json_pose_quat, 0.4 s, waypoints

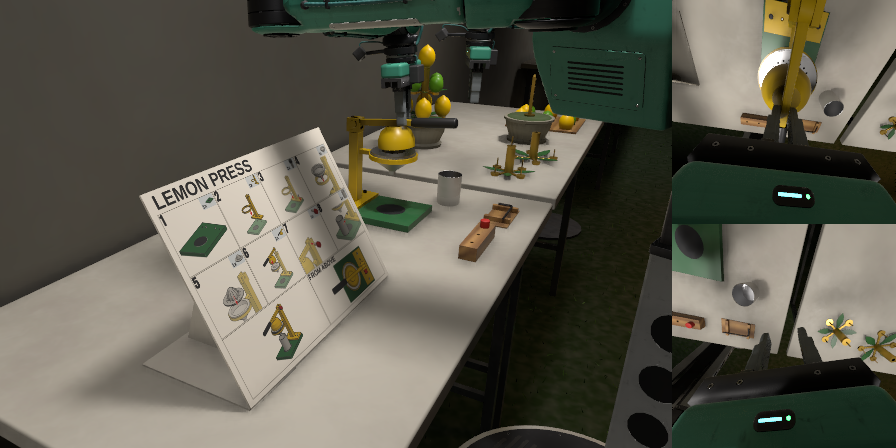R 495 -229 249, 1 1 -100, 64 -77 0, 40. L 485 48 233, -10 -2 -99, 29 -96 -1, 12. Base. Camera -310 1004 500, 67 -63 -39, -69 -73 0
{"right": {"position": [0.495, -0.229, 0.249], "rotation": [0.002, -0.940, -0.341, -0.004], "gripper": 0.040}, "left": {"position": [0.485, 0.048, 0.233], "rotation": [0.004, 0.988, 0.146, -0.052], "gripper": 0.012}, "base": [0.000, 0.000, 0.000]}

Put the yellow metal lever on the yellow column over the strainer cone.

{"right": {"position": [0.495, -0.230, 0.248]}, "left": {"position": [0.484, 0.047, 0.230], "rotation": [0.001, 0.989, 0.147, -0.032], "gripper": 0.000}}
